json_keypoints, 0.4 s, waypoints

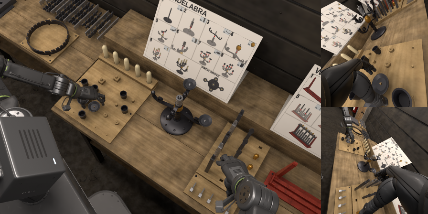R 471 -225 324, 0 0 -100, 44 90 0, 81, tips 13 -10 103, 18 89 104, 3 89 105, -11 90 102, -24 88 86. L 328 370 32, 0 0 -100, -93 36 0, 67, tips 13 1 104, 20 -79 106, 5 -79 105, -8 -34 55, -18 -33 50. Base. Camera 188 -290 1190, 28 37 -89, 80 -59 1
{"right": {"points": [471.4, -224.7, 444.3, 449.1, -269.8, 324.3, 493.4, -179.5, 324.3], "thumb": [12.5, -10.3, 103.3], "index": [17.7, 89.0, 104.3], "middle": [3.3, 89.5, 105.3], "ring": [-10.5, 89.9, 102.2], "little": [-23.7, 87.9, 85.8]}, "left": {"points": [327.6, 370.4, 152.4, 286.9, 385.4, 32.3, 368.1, 354.4, 32.4], "thumb": [12.9, 0.7, 104.5], "index": [20.2, -78.8, 105.7], "middle": [5.1, -78.9, 105.4], "ring": [-8.5, -33.6, 55.3], "little": [-18.1, -32.6, 49.9]}, "base": [0.0, 0.0, 0.000]}

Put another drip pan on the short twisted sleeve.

{"right": {"points": [471.4, -225.1, 444.2, 449.0, -270.1, 324.2, 493.4, -179.8, 324.3]}, "left": {"points": [327.5, 368.8, 148.9, 287.0, 385.0, 29.0, 367.8, 353.5, 28.8], "thumb": [13.0, 0.5, 104.5], "index": [20.2, -79.0, 105.7], "middle": [5.0, -78.5, 105.3], "ring": [-8.6, -34.3, 54.5], "little": [-17.6, -32.7, 49.4]}}
